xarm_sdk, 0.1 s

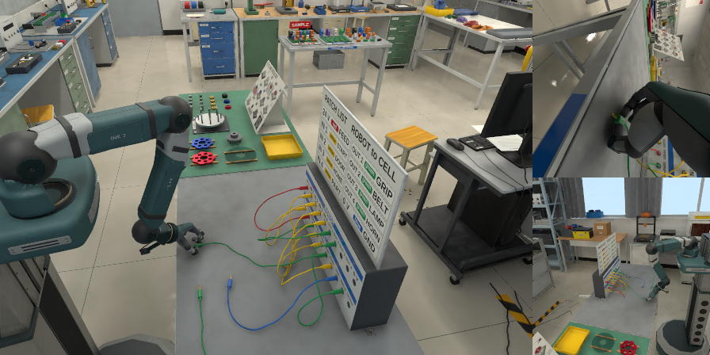R 396 125 1, 56 -28 -78, 46 89 1, 6, tips 17 31 106, 18 61 107, 6 43 74. Base. Camera 333 -722 889, 27 77 -58, 95 -32 1
arm.set_servo_cartesian([395.7, 125.0, 0.6, 179.6, 38.7, 152.5])
arm.set_gripper_position(58)
arm.move_thumb(16.9, 30.8, 106.3)
arm.move_index(18.2, 61.2, 107.3)
arm.move_middle(6.1, 43.3, 74.4)
base.move(0.0, 0.0, 0.0)

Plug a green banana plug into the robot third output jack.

arm.set_servo_cartesian([397.5, 123.4, -3.2, 179.5, 27.9, 143.4])
arm.set_gripper_position(0)
arm.move_thumb(18.0, 37.8, 103.3)
arm.move_index(19.2, 54.2, 104.3)
arm.move_middle(6.1, 43.3, 71.4)
base.move(0.2, 0.0, 0.0)
